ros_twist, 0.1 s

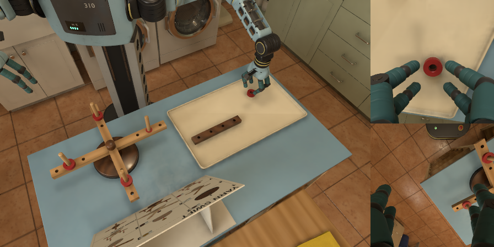R 411 -156 1106, 0 0 -100, 0 100 0, 112, tips 19 -66 131, 19 66 131, -19 66 131, -19 -66 131. L 150 651 862, -1 0 -100, -71 -71 1, 34, tips 19 25 131, 19 -25 131, -19 -26 131, -19 25 131. Base. Camera 903 401 1689, -55 -3 -83, -6 100 1

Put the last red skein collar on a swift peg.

right_twist: {linear: {x: 0.000, y: 0.000, z: 0.000}, angular: {x: 0.00, y: 0.00, z: 0.00}}
right_gripper: {position: 0.112}
right_thumb: {thumb_x: 0.000, thumb_y: 0.000, thumb_z: 0.000}
right_index: {index_x: 0.000, index_y: 0.000, index_z: 0.000}
right_middle: {middle_x: 0.000, middle_y: 0.000, middle_z: 0.000}
right_ring: {ring_x: 0.000, ring_y: 0.000, ring_z: 0.000}
left_twist: {linear: {x: -0.005, y: 0.002, z: -0.045}, angular: {x: 0.00, y: 0.00, z: 0.00}}
left_gripper: {position: 0.035}
left_thumb: {thumb_x: 0.000, thumb_y: 0.000, thumb_z: 0.000}
left_index: {index_x: 0.000, index_y: 0.000, index_z: 0.000}
left_middle: {middle_x: 0.000, middle_y: 0.000, middle_z: 0.000}
left_ring: {ring_x: 0.000, ring_y: 0.000, ring_z: 0.000}
cmd_vel: {linear: {x: 0.000, y: 0.000}, angular: {z: 0.00}}
